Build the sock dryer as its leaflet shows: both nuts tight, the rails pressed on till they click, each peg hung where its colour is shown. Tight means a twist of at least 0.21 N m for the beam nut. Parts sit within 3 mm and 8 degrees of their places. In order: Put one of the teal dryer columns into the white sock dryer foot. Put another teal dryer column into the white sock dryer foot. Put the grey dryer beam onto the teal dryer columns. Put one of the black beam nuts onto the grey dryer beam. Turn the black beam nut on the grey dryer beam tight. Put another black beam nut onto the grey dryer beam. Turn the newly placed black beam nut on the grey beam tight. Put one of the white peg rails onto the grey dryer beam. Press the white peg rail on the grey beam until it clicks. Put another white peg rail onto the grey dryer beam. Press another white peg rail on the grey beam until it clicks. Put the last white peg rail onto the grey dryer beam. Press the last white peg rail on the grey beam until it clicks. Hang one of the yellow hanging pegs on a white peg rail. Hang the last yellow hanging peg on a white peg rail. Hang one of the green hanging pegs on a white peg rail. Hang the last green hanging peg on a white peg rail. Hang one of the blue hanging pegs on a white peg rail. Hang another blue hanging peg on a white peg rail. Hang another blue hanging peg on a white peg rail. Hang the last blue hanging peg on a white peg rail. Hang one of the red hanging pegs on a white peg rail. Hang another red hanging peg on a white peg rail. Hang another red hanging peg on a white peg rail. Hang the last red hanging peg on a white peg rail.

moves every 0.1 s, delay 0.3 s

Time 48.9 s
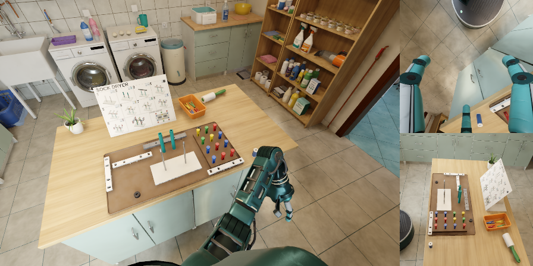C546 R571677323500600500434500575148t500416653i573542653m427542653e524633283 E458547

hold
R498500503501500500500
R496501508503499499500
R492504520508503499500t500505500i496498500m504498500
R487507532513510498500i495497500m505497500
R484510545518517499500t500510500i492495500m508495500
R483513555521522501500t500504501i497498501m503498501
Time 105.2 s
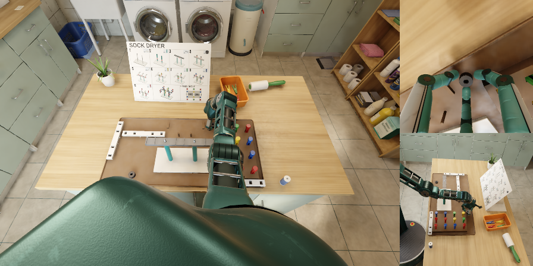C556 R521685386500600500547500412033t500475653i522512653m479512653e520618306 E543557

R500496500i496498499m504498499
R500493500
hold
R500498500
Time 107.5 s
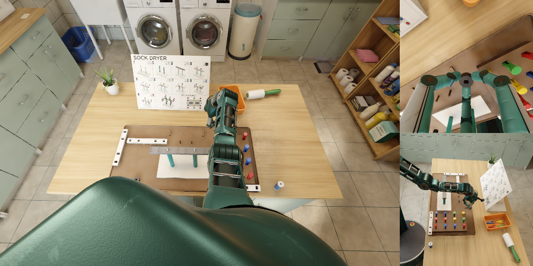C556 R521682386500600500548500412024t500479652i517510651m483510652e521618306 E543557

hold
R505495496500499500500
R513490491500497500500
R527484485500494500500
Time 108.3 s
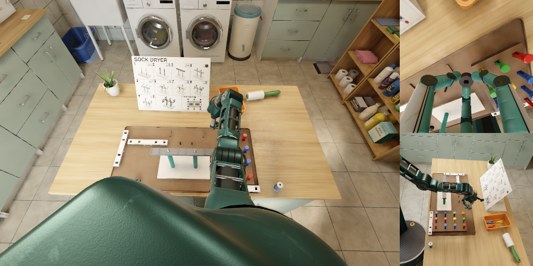C556 R527680383500600500552500415024t500479652i517510651m483510652e524621303 E543557

R553468470499489500500
R555469470499489500500
R555471470499489500500
R552472472499489500500
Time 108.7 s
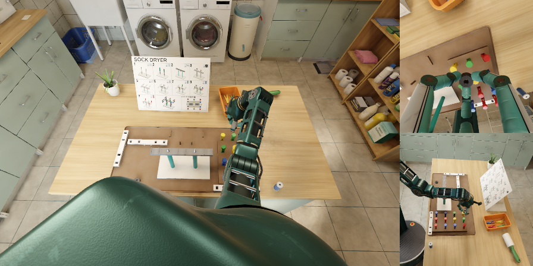C556 R547668372500600501564500423024t500479652i517510651m483510652e534623298 E543557

R545473476499490500500
R533480484499493500500
R521487491499496500500
R509494496
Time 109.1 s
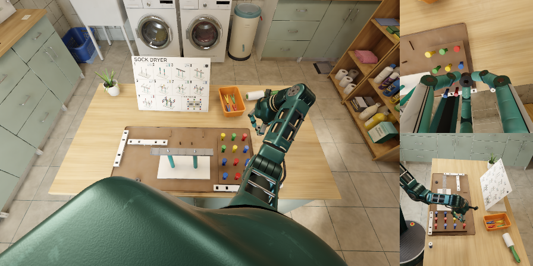C556 R570656359500600501575500434024t500479652i517510651m483510652e547619295 E543557

hold
hold
R500500500
B500500501
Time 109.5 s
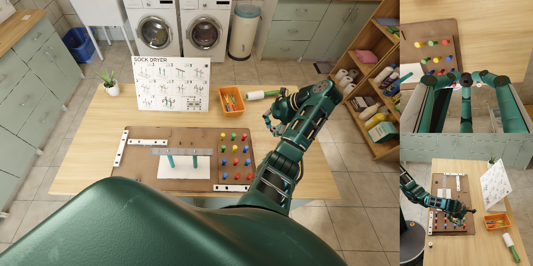C556 R580650354500600500580500440024t500479652i517510651m483510652e554614295 E543557

B500500507
B500500519
B500500533
R498500501500499500500 B500500547
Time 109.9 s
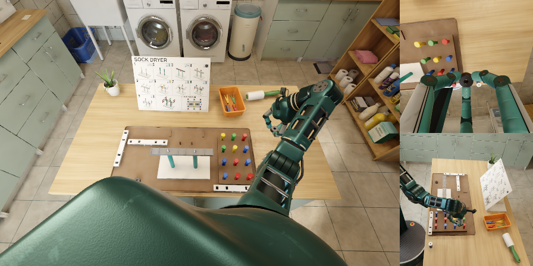C556 R580650354500600500580500440024t500479652i517510651m483510652e554614295 E543557

Ri496497499m504497498 B500500558
R498500501 B500500567
B500500573
R499500500 B500500577
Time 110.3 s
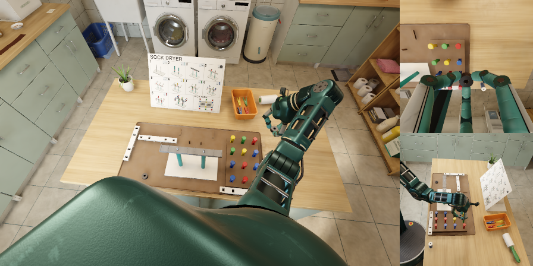C556 R579650354500600500580500441024t500479652i517510652m483510652e554614295 E543557

B500500577
B500500576
B500500572
B500500565
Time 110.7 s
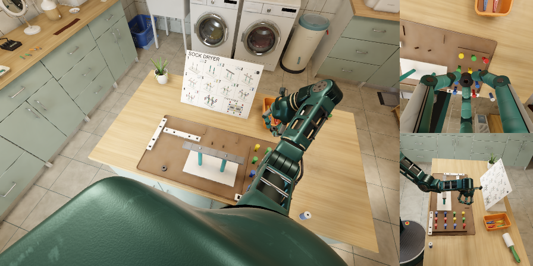C556 R579650355500600500580500441024t500479652i517510652m483510651e554614295 E543557

B500500556
B500500545
R501499499 B500500532
Ri496497498m503497499 B500500518
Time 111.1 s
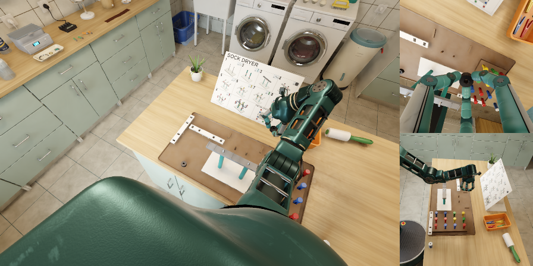C556 R579650355500600500580500441024t500479652i517510652m483510651e556614294 E543557

R502500499 B497500506
R502500499i496496498m503497499 B487500501
Ri496496498m504497498 B473500501
Ri496496498m504496498 B458500502
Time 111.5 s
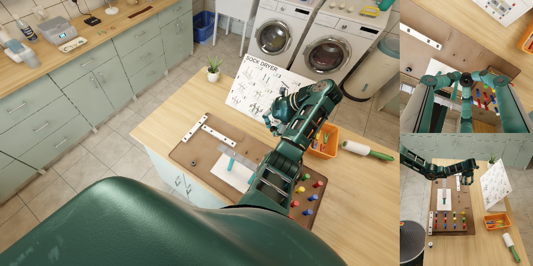C556 R579650354500600500580500441024t500479652i517510652m483510652e554614295 E543557

Ri496496498m503496498 B447500503
Ri496496497m503497498 B441500504
Ri496496497m503497498 B440500505
Ri496496498m503497499 B443500505
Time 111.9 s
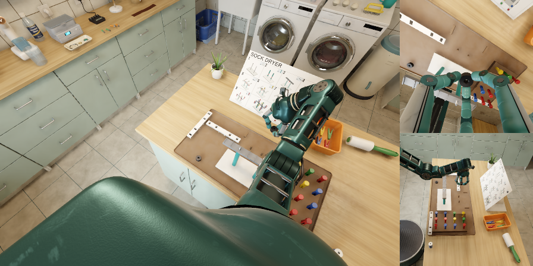C556 R579651354500600500580500441024t500479652i517510652m483510652e555613296 E543557

Ri497497498m503496498 B451500505
Ri497497498m503496498 B463500504
Ri496496498m503496498 B478500502
Ri496496498m503497499
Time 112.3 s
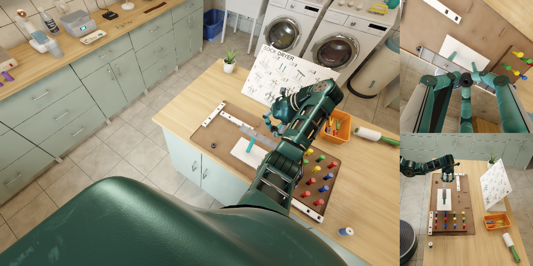C556 R580650355500600500580500441024t500479652i517510651m483510652e557614298 E544557

Rt500504499i496496499m503497499
Ri496496499m503497499
Ri496496498m503496498
Ri496496498m503496498
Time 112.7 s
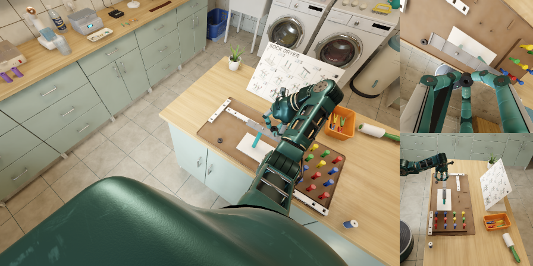C556 R580649355501600501580500441024t500479652i517510651m483510652e556614296 E544557

Ri496496498m503496499
Ri496496498m503496499
Ri496496498m503496499
Ri496496498m503496498
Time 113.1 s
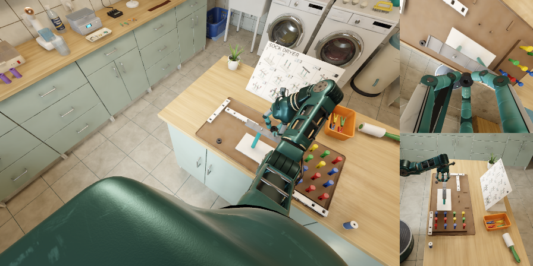C556 R580650354500600500580500441024t500479652i517510652m483510652e555614295 E543557

Ri496496498m503496498
Ri496496498m503496498
Ri496496498m503496498 E486497
Ri496496498m503496498 E458492
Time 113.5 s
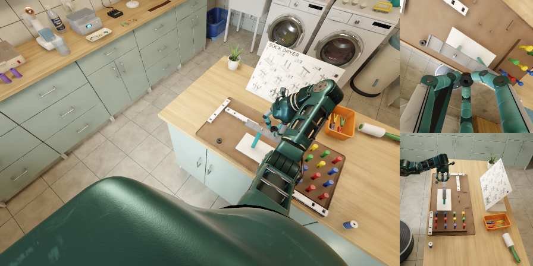C556 R579650354500600500580500441024t500479652i517510652m483510652e554614295 E543557

Ri497496498m503496498 E423485
Ri497496498m503496498 E395479
Ri496496498m503496498 E382477
Ri496496498m503496499 E389478
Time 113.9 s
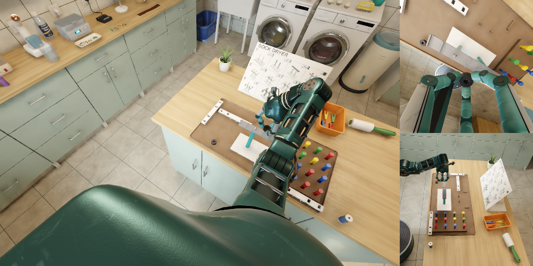C555 R563650363500600500588500452024t500479652i517510652m483510652e546614301 E536555

Ri496496498m503496499 E414483
Ri496496498m503496499
Ri496496498m503496498
Ri496496498m503496498
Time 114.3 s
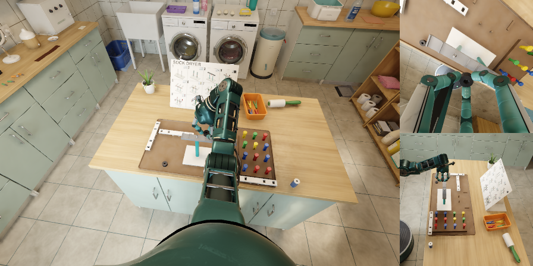C550 R498652375500600500600500496024t500479652i517510652m483510652e510616311 E509550

Ri496496498m503496498
Ri496496498m503496498
Ri496496498m503496498
Ri497496498m503496498
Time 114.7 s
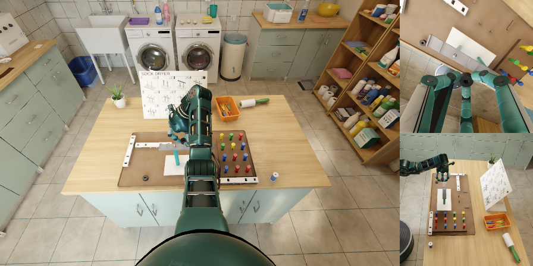C549 R486652373500600500600500504024t500479652i517510652m483510652e504616312 E505549

R498499501500499500500t500506498i493494497m506494497
R494499503500497500500t500510495i488491493m511491493
R488499506500494500500t500512495i486490492m514490492
R480500509501487499500i486490492m513490492
R477503509501480499500i486490492m513490493
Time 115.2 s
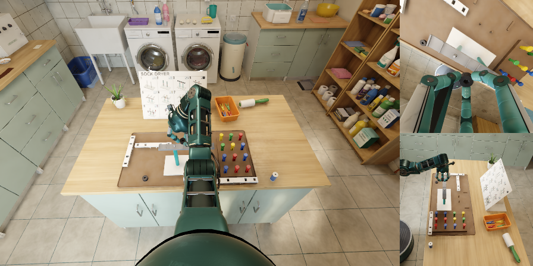C549 R485652374500600500600500506023t500480652i517510652m483510652e503615312 E505549

R479510505500474499500i486490492m513490493
R485515502500475499500i486490492m513490493
R492515500500482500500i486490492m513490493
R498511500501491500500i486490492m513490493
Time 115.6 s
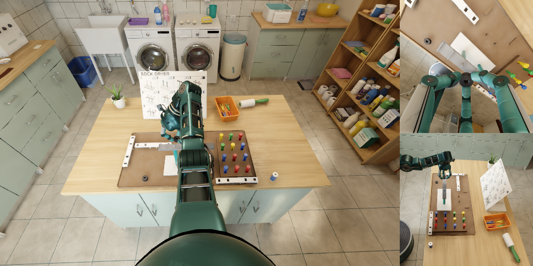C549 R477654377501600501595499532022t500480652i517510651m484509651e498607317 E505549

Ri486490492m513490493
R501502499500499500500i486490492m513490493
Ri486490492m513490493
R500500500i486490492m513490493
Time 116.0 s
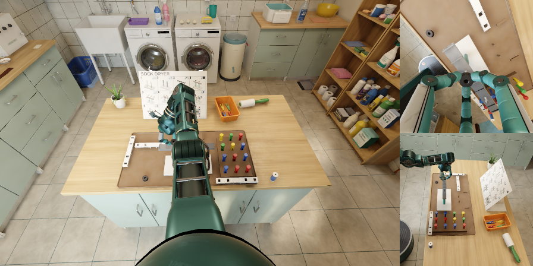C549 R475659377501600501588498548022t500480652i517510651m484509652e496603319 E505549

Ri486490492m513490493
R500500501500500501500i486489492m513490493
R500501502499500502500i486489492m513490493
R500502502498500503500i487489492m513490492
R500503501i487489492m513490492
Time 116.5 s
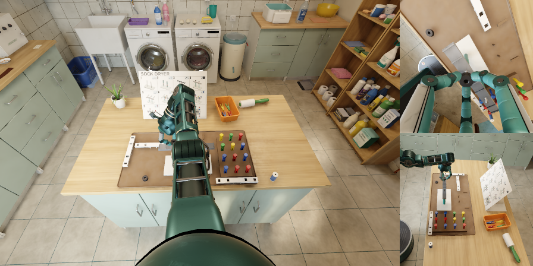C549 R475659377501600501587498548022t500480652i517510651m484509652e496603319 E505549

R500505501i487489492m513490492
R500507500i487489492m512490493
R500506500i487489492m512490493
R500503500i487489492m512490493
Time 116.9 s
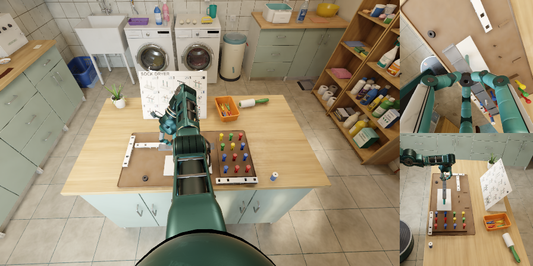C549 R474660378498600499587502548022t500480652i517510651m484509652e497600321 E505549

Ri487489492m512490492
R500502500i487489492m512490492
Ri487489492m512490492
Ri487489492m512490493
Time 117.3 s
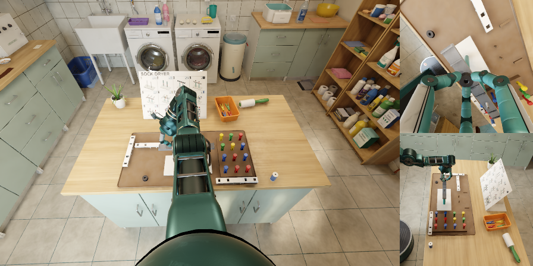C549 R474662378498600499587502548022t500480652i516510651m484509652e497599321 E505549

Rt500512494i487489492m512490493
R500502500i487489492m512490493
R500505500500501500500i487489492m512490493
R499505501500512499500t500512495i487489492m512490493
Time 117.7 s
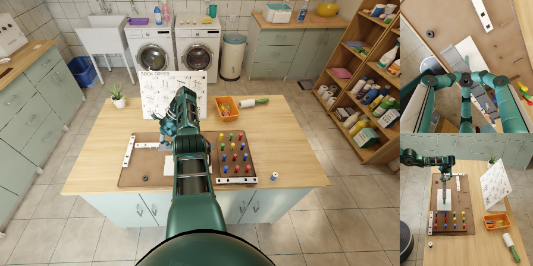C549 R475662378498600499587502548022t500480652i516510651m484509651e497600321 E505549

R499502501500527499500i487489492m512490493
R499500500501536499500i488489493m512490493
R500500500501544499500i488489493m513489493
R500500500501552499500i488489493m513489493
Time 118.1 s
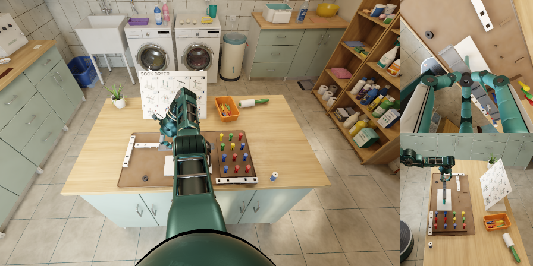C549 R474664378499600499590501543022t500480652i516509651m484509651e497602320 E505549

R500500500501557500500i488489492m513489492
R500500500501558500500i488489492m513489492
R499500500500558500500i488489492m513489492
R499500501500557500500t500510496i489491494m511491494
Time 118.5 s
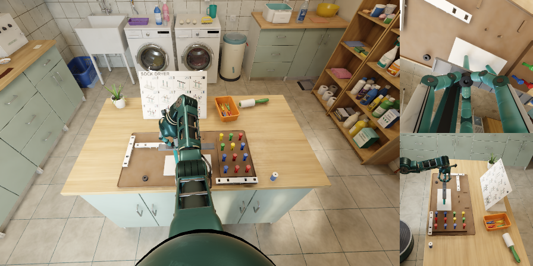C549 R475664377501600500596499472022t500480652i516509651m483510652e497621307 E505549

R499499501501541500500t500504499i495496498m505496498
R499497500501520500500t500499500i501500500m499500500
Rt500499500
R500499501499498500500t500498499i501501499m499501499
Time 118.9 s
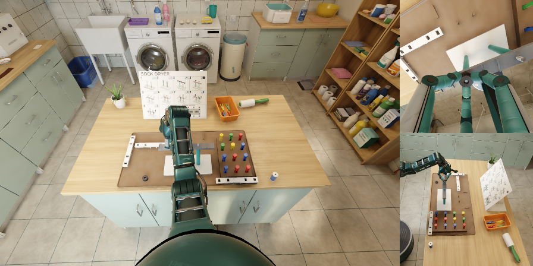C549 R474664377500600500553500415022t500480652i516509651m483510652e494627301 E505549

R500500501499480500500t500498499i501501499m499501499
R500500500500459500500t500496500i503501500m497502500
R500500500500447500500
R500500501500443500500i502501500
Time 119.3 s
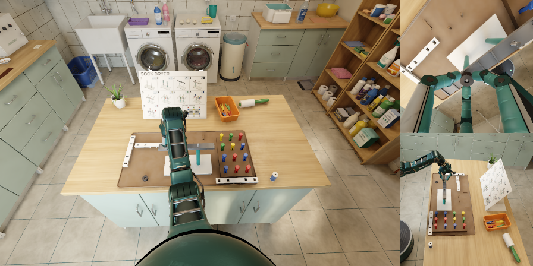C549 R474663377500600500538500407026t500479652i519511652m481511652e493628300 E505549

R501499501500442500500t500498500i502501500m498501500
R500499500499442500500t500500501i500500501m501500501
R500500500499446501500t500506501i495497501m504498501
R499500501499450501500t500510500i492495500m505497500
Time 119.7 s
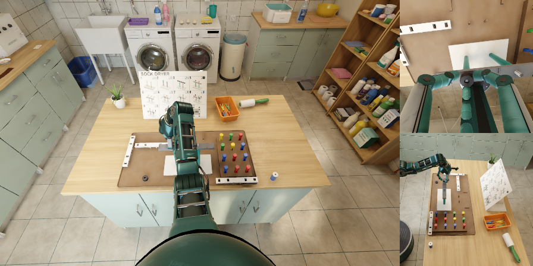C549 R474663378501600501592500462033t500475652i521512652m479512652e497620308 E505549

R500500500500459500500t500505500i495497500m505497500
R500499499500476500500m502499499
R501500500500496500500t500505498i495497497m509495496
R501500500500519500500t500509496i489494494m514492493
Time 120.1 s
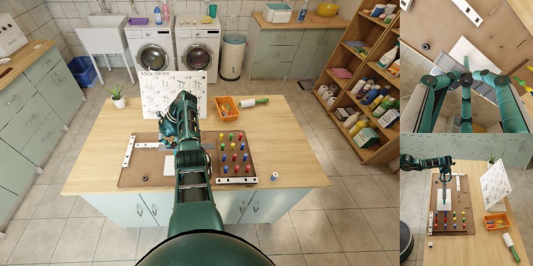C549 R474664378500600500596500528026t500479653i518510653m480511653e497607317 E505549

R500500500500536500500i489494494m514492493
R500499500500547500500t500509495i489494494
R500499500500554500500t500509496
R500499499501558500500t500510495i487493493m515491492
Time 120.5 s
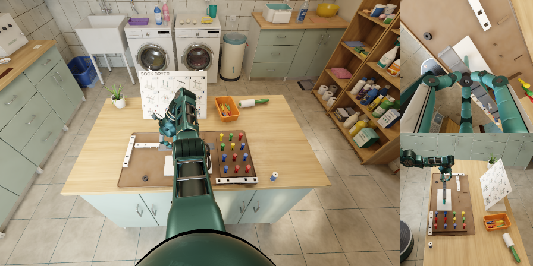C549 R474664378500600500593500538023t500481653i516509652m481511653e497604319 E505549

R499499499501559500500t500511495i486492492m517490491
R499499499500559500500t500512494i485492491m518490490
R499499499500558500500t500511495i486492492m516491491
R498499499501543500500t500505498i493496497m507496497
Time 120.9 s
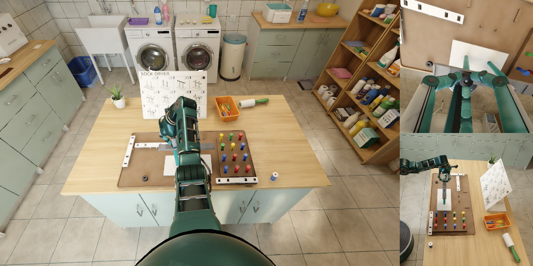C549 R474664378501600500593499464022t500481652i516509652m482511653e497620307 E505549

R498499499501522500500t500499500i500500501m499500500
Rt500498500i501500500m499501500
R498500500500499499500t500498500i501500499m498501500
R499501499500482499500t500498500i501500499m498501500
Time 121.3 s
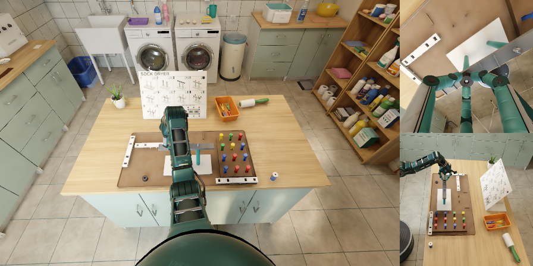C549 R474664377500600500539500408022t500482652i517510652m482511653e493628300 E505549

R500501499499461500500t500496500i502501499m497502500
R501500500499447500500t500495500i504502499m497502500
R501499501500443500500t500495501i504503500
R501500501500443501500
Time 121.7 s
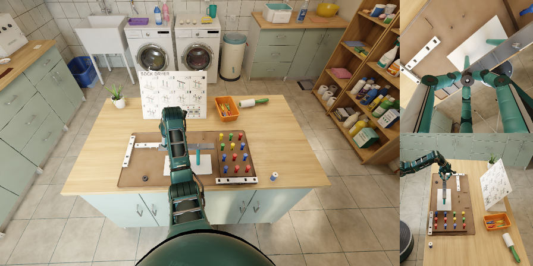C549 R474663377500600500545500411028t500479652i520511653m480512653e493627300 E505549

R500500500500442501500t500500501i500500501m502499500
R500499500500445500500t500506500i494497501m505497500
R500499500500449500500i490494500
R500499501499457500500t500506500i495497500m505497500
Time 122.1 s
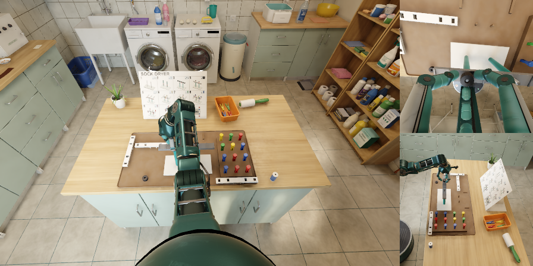C549 R474664378500600500598500479037t500474653i524514652m477513653e497617311 E505549

R499499500499474500500t500506499i495497499m501499499
R499500500500496500500t500505498i495497497m507496497
R501501500500520500500t500508496i489494494m513493493
R501500500500538500500t500508496i488493494m515492493
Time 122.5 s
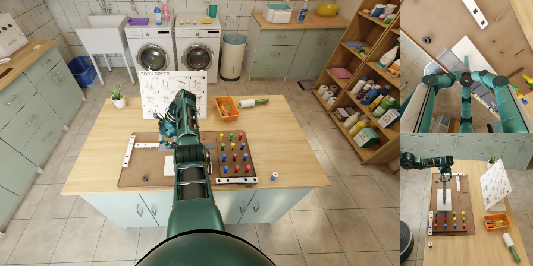C549 R474663378500600501591499541025t500479653i517510653m481511653e497604319 E505549

R501500500500549500500t500509495i489494494
R501500500500555500500t500510495i488493493m516491492
R500499499501558500500t500512494i486492492m517490491
R499499499501559500500
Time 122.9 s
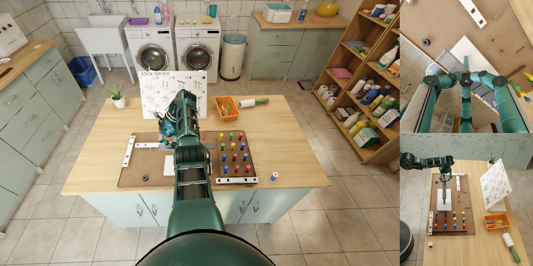C549 R474664378501600500598499522022t500481652i516509652m481511653e497609316 E505549

R499500499501559501500
R498499499500558501500t500510496i488494494m515491493
R497499499501541500500t500504498i495497497m506496497
R497499500501520499500t500499500i501500500m499500500
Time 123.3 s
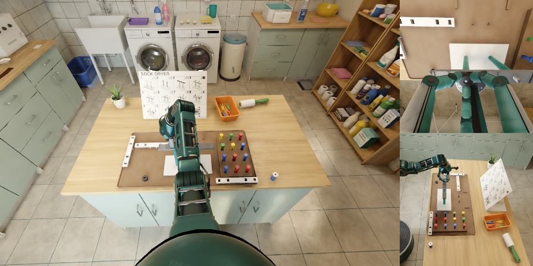C549 R475664378501600500576499435022t500481652i515509652m482511652e495625303 E505549

hold
R498500500t500498500i501500500m499501500
R499501500499500500500t500497500i500500499m498501500
Rt500495500i503501499m496502500
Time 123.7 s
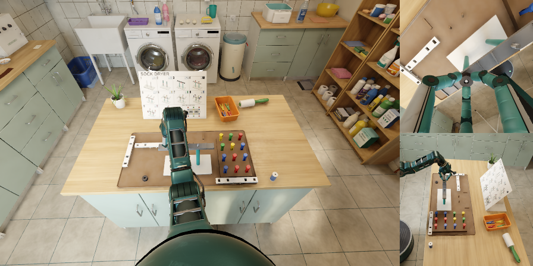C549 R474664378500600501537501407024t500481652i517510652m481511653e493628300 E505549

R500500499t500495500i504502499
Ri505503500
R500500500500498500500i503502501
R501501500500481500500
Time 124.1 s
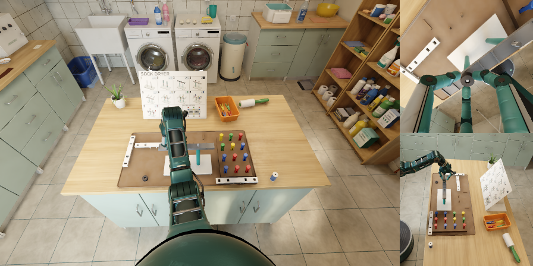C549 R474664378500600500536500407032t500476652i520512652m478513653e493627300 E505549

R502501499500459500500
R502501499500446500500i499500500
R501500500500442500500
R500500501500442500500
